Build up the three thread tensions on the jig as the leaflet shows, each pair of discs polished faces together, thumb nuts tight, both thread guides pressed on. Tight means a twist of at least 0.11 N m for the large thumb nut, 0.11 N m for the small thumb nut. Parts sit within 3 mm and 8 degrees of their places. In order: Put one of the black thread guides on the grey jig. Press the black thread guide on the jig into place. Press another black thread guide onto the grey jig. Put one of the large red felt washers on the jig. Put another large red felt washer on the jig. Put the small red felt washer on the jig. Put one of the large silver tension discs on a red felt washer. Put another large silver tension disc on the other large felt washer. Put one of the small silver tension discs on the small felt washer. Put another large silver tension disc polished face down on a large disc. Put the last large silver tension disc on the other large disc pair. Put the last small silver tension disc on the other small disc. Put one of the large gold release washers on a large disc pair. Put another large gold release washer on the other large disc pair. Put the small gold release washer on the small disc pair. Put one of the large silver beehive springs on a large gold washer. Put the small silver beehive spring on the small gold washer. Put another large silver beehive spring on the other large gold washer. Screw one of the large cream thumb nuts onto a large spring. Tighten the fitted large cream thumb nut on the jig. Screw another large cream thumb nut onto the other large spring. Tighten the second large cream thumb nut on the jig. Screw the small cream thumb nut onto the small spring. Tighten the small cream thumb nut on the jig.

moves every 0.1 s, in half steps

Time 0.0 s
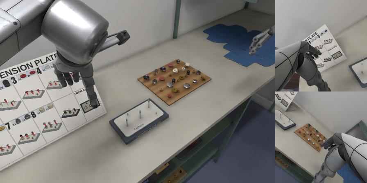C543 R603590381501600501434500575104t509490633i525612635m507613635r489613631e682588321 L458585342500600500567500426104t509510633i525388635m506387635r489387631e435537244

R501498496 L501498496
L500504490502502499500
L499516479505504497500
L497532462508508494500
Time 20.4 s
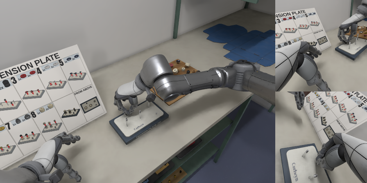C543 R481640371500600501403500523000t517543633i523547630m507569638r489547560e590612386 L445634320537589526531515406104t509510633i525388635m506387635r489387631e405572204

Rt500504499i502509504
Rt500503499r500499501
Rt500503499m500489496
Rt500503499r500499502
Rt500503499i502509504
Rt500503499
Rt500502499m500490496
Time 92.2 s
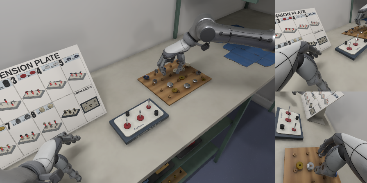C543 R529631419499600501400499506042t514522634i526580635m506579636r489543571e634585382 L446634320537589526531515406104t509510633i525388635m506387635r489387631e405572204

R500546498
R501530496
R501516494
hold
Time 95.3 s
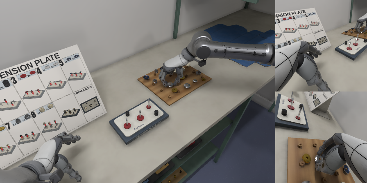C543 R530646419500600501400499506025t515530634i526572635m506570635r489543568e634593380 L446634320537589526531515406104t509510633i525388635m506387635r489387631e405572204

R500490498r500501498
R499474498i500498500r500501498
R499452498
R500432500
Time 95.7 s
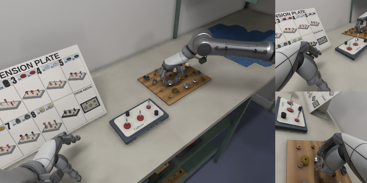C543 R530643419499600501400499506025t515530634i526571635m506570635r489544566e634591381 L446634320537589526531515406104t509510633i525388635m506387635r489387631e405572204

R500420498t500505499r500500499
R497416495
R488428481
R472448461500502500500
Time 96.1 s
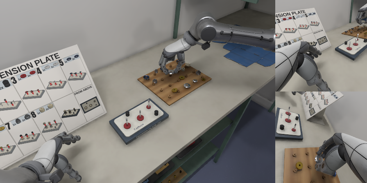C543 R529626418499600501400499506025t515530634i526571635m506570635r489544565e634583382 L446634320537589526531515406104t509510633i525388635m506387635r489387631e405572204

R460470443500504500500
R456488436500506500500t501506499i499497499r500501499
R452498433500506500500
R450500433500504500500
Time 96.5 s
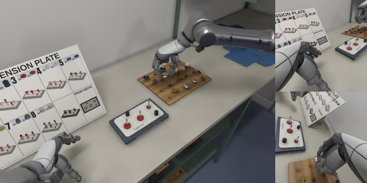C543 R521623407500600501400500510024t515530634i525571635m506570635r489545565e630585384 L446634320537589526531515406104t509510633i525388635m506387635r489387631e405572204

R448498432500504500500i500498500r500500499
R450498433500504502500
R450498433500506502500
R450498435
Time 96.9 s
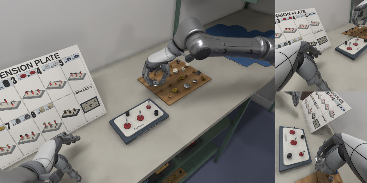C543 R509623392500600501401499514024t515530634i526571635m506570635r489545564e621590387 L446634320537589526531515406104t509510633i525388635m506387635r489387631e405572204

R450500435500504500500
R449500437500504500500
R449498437500506500500
R451496437500506500500
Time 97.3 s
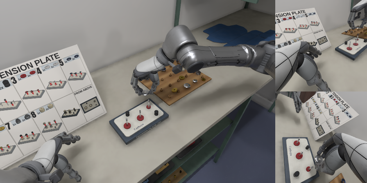C543 R499623381500600501401500516024t515530634i526571635m506570635r489545564e607596389 L445634320537589526531515406104t509510633i525388635m506387635r489387631e405572204

R451496437500504500500
R451498437500504500500
R451500437500506502500
R451506437500506502500
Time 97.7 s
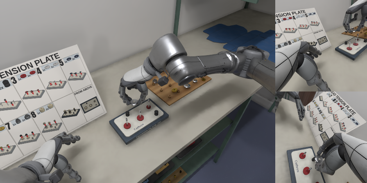C543 R487623366500600501402500521024t515530634i526571635m506570635r489545564e592601390 L445634320537589526531515406104t509510633i525388635m506387635r489387631e405572204

R459518447500504500500
R473536465
R488542481
R499536494
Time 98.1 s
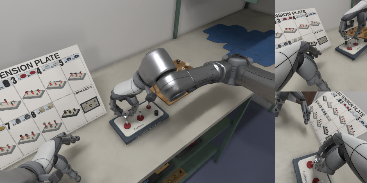C543 R481629358500600501403500523024t515530634i526571635m506570635r489545564e582607388 L445634320538589526531515406104t509510633i525388635m506387635r489387631e405572204

R504522501
R504510501
hold
hold
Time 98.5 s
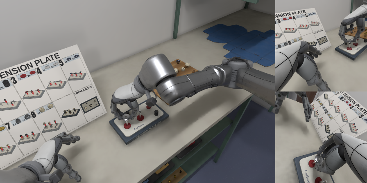C543 R481632358500600501403500523024t515530634i526571635m506570635r489545564e583610387 L445634320537589526531515406104t509510633i525388635m506387635r489387631e405572204

hold
R502498499
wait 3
R504500499
R507502497
hold
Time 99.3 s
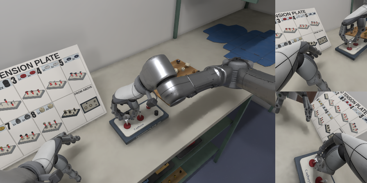C543 R481633358500600501403500523024t515530634i526571635m506570635r489545564e584610387 L445634320538589526531515406104t509510633i525388635m506387635r489387631e405572204

hold
R502498499
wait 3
R502498499
hold
hold
R501500496
R501502496
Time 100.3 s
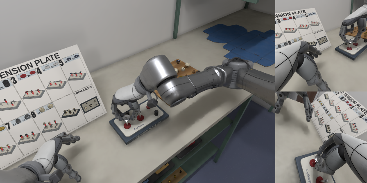C543 R481633358500600501403500523024t515530634i526571635m506570635r489545564e584610387 L445634320537589526531515406104t509510633i525388635m506387635r489387631e405572204

R503504497
R502506499
R502506499
R502506499
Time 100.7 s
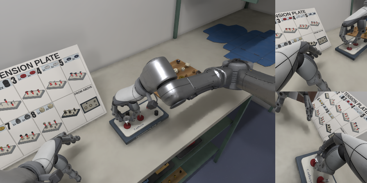C543 R481634358500600501403500523024t515530634i526571635m506570635r489545564e584611386 L445634320537589526531515406104t509510633i525388635m506387635r489387631e405572204

R502506499
R502504499
R502502499
hold
R503500497
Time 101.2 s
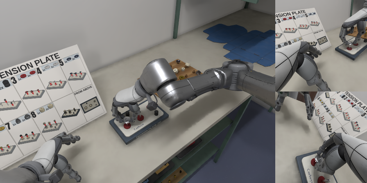C543 R481635358500600501403500523024t515530634i526571635m506570635r489545564e584612386 L445634320538589526531515406104t509510633i525388635m506387635r489387631e405572204

hold
hold
R500502498
R500504500
R500508500
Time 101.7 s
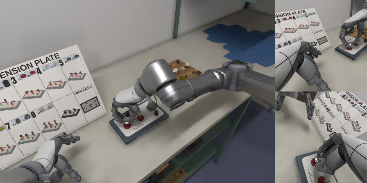C543 R481636358500600501403500523024t515530634i526571635m506570635r489545564e584612386 L445634320537589526531515406104t509510633i525388635m506387635r489387631e405572204

R500512498
R502516499
R502516500
R502516499
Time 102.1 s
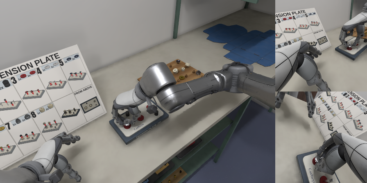C543 R481639358500600501403500523024t515530634i526571635m506570635r489545564e585614385 L445634320537589526531515406104t509510633i525388635m506387635r489387631e405572204

R500514498
R500510498
R500506498
hold
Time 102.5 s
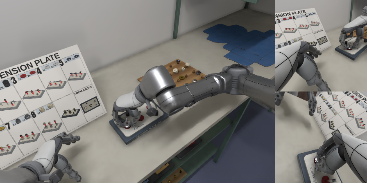C543 R481641358500600501403500523024t515530634i526571635m506570635r489545564e585615384 L445634320537589526531515406104t509510633i525388635m506387635r489387631e405572204

hold
R502500499
hold
Rt500504499m500498499
Rt500501500i500499500m500499500
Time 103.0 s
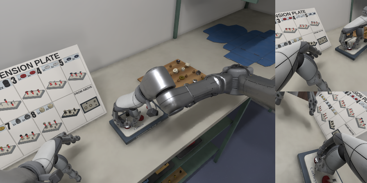C543 R481642358500600501403500523025t515530634i526571635m506570635r489545564e586616384 L445634320538589526531515406104t509510633i525388635m506387635r489387631e405572204

Rt500499500i500501500m500501500
hold
Rt500499500i500501500m500501500
Rt500499500i500502500m500501500
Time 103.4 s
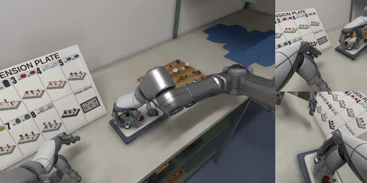C543 R481642358500600501403500523027t515528634i526572635m506571636r489545564e586616384 L445634320538589526531515406104t509510633i525388635m506387635r489387631e405572204

Rt500497500i500503500m500503500
Rt499494500i500507500m500508500r500499502
Rr500499505
Rr500499506
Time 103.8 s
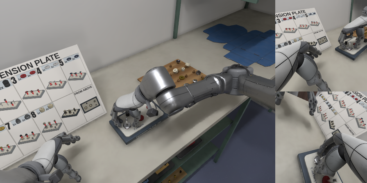C543 R481642357500600501403500523040t514523634i526579636m506579636r489544567e586616384 L445634320538589526531515406104t509510633i525388635m506387635r489387631e405572204

Rt500499500r500499505
hold
Rr500500502
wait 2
R502482500
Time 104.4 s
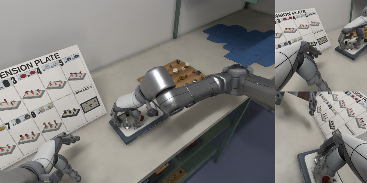C543 R481642358500600501403500523041t514522634i526579636m506579636r489544571e586616384 L445634320538589526531515406104t509510633i525388635m506387635r489387631e405572204

R500462498
R500440498
R506428501
R522426513
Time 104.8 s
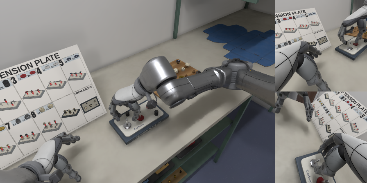C543 R481631358500600501403500523041t514522634i526579636m506579636r489544571e583610387 L445634320538589526531515406104t509510633i525388635m506387635r489387631e405572204

R537438527
R552458541
R562480550
R564494550
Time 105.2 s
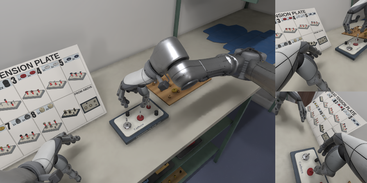C543 R489622364500600501403500523041t514522634i526579636m506579636r489544571e594602390 L445634320538589526531515406104t509510633i525388635m506387635r489387631e405572204

R562498550
R560500551e582470493
R559500553
R559500553
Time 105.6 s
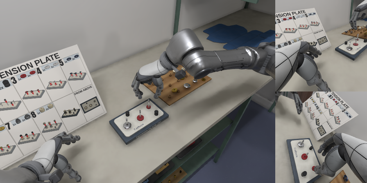C543 R503622376500600501403500523041t514522634i526579636m506579636r489544571e612596388 L445634320538589526531515406104t509510633i525388635m506387635r489387631e405572204

R560502551
R562500552
R564498552
R565496554500502500500
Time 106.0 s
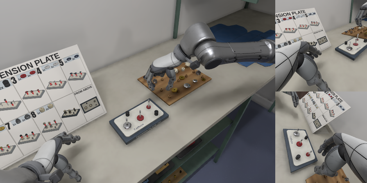C543 R516623387500600501403500522041t514522634i526579636m506579636r489544571e628588384 L446634320538589526531515406104t509510633i525388635m506387635r489387631e405572204

R565498554
R563498554
R561498554
R564498552
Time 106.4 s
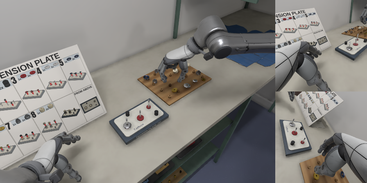C543 R527622397500600501403499523041t514522634i526579636m506579636r489544571e641578378 L446634320537589526531515406104t509510633i525388635m506387635r489387631e405572204

R566498551
R566498551
R562500550
R559512547
